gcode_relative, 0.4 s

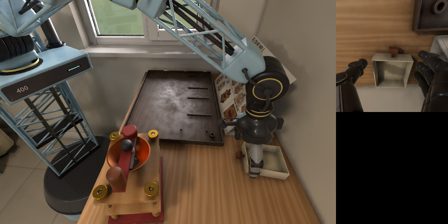R 937 269 898, 15 8 -99, -40 92 2, 122, tips 0 -73 176, 30 71 178, 0 72 178, -30 71 178. Camera 912 -141 1364, -46 60 -66, 81 59 -3

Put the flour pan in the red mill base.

G91 G1 X1.3 Y0.4 Z-9.9 A0.0 B0.0 C0.0 S121.3
